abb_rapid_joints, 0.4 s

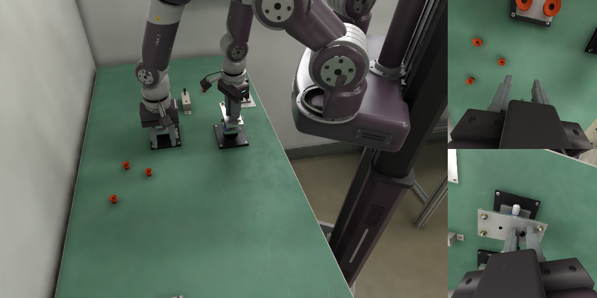R joints -38 35 32 102 0 11 163, 329 17 932, 0 0 -100, -82 57 0, 17. L joints 4 49 8 101 0 21 -64, 464 220 947, 0 0 -100, -86 -51 0, 40. Torso joints 830. Base. Camera 74 808 1554, 25 -69 -68, -94 -34 -1
T_ROB_R: MoveAbsJ [-37.5,34.5,32.1,102.1,-0.5,11.1,162.8], vmax, fine, tool0;
T_ROB_R: g_MoveTo 17.5;
T_ROB_L: MoveAbsJ [4.3,49.4,8.4,101.2,0.1,20.6,-63.9], vmax, fine, tool0;
T_ROB_L: g_MoveTo 39.7;
Set_torso [830.1];
Set_base [0.0,0.0,0.0];

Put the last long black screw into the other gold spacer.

T_ROB_R: MoveAbsJ [-37.5,31.8,31.4,103.8,-0.4,12.8,159.6], vmax, fine, tool0;
T_ROB_L: MoveAbsJ [4.3,49.4,8.4,101.3,0.0,20.6,-63.9], vmax, fine, tool0;
Set_base [0.2,-0.1,0.0];
